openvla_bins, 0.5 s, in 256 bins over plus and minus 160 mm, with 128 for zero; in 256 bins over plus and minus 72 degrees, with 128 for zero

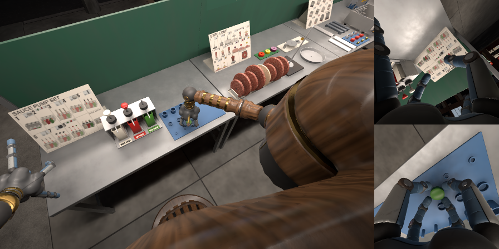R 14 -17 1105, 0 52 86, -66 -64 39, 45, tips 0 -32 179, 32 0 179, 0 33 179, -32 0 179. L -642 191 690, -38 -22 90, -86 43 -26, 57, tips 0 39 179, 146 0 158, 0 -38 179, -145 0 158. Base. Camera 1773, 0 -52 -86

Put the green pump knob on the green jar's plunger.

128 128 128 128 128 128 25 128 134 128 125 128 127 128 123 128 130 128 128 128 128 128 128 128 128 75 128 128 128 128 128 128 128 128 128 128 128 128 128 128 128
